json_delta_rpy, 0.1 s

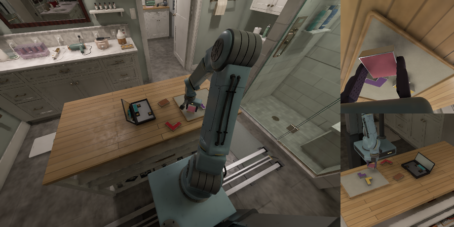R 457 -158 63, 0 0 -100, 70 72 0, 52. Camera 11 155 634, 60 -24 -77, -38 -93 0

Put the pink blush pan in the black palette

{"arm": {"position": {"x": 3.0, "y": 12.7, "z": 1.0}, "rotation": {"roll": 0.1, "pitch": 0.0, "yaw": 0.5}, "grip": 0.59}}
